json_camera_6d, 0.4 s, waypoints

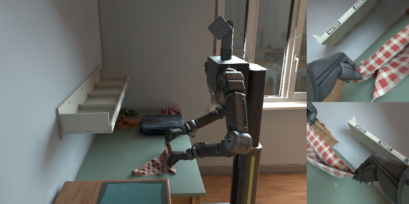R 93 260 1779, -60 80 -1, -71 -54 -46, 0, tips 12 36 105, 17 43 106, 4 38 105, -10 38 102, -23 40 92. L 97 350 1517, -49 81 32, 86 50 6, 0, tips 11 -33 106, 15 -45 106, 2 -43 107, -11 -38 102, -23 -40 91. Base. Camera 867, -2 -95 -31
{"right": {"position": [0.093, 0.260, 1.779], "rotation": [0.372, 0.274, -0.887, -0.707, -0.536, -0.462], "gripper": 0.000, "thumb": [0.012, 0.036, 0.105], "index": [0.017, 0.043, 0.106], "middle": [0.004, 0.038, 0.105], "ring": [-0.010, 0.038, 0.102], "little": [-0.023, 0.040, 0.092]}, "left": {"position": [0.097, 0.350, 1.517], "rotation": [0.112, -0.311, 0.944, 0.864, 0.500, 0.062], "gripper": 0.000, "thumb": [0.011, -0.033, 0.106], "index": [0.015, -0.045, 0.106], "middle": [0.002, -0.043, 0.107], "ring": [-0.011, -0.038, 0.102], "little": [-0.023, -0.040, 0.091]}, "base": [0.000, 0.000, 0.000]}

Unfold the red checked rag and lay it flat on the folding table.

{"right": {"position": [0.070, 0.227, 1.769], "rotation": [0.372, 0.274, -0.887, -0.705, -0.538, -0.462], "gripper": 0.000, "thumb": [0.014, 0.053, 0.099], "index": [0.016, 0.032, 0.101], "middle": [0.004, 0.035, 0.103], "ring": [-0.010, 0.039, 0.102], "little": [-0.023, 0.040, 0.092]}, "left": {"position": [0.071, 0.314, 1.505], "rotation": [0.138, -0.308, 0.941, 0.801, 0.593, 0.076], "gripper": 0.000, "thumb": [0.014, -0.054, 0.099], "index": [0.017, -0.032, 0.101], "middle": [0.004, -0.036, 0.104], "ring": [-0.011, -0.039, 0.102], "little": [-0.023, -0.041, 0.091]}, "base": [0.000, 0.000, 0.000]}
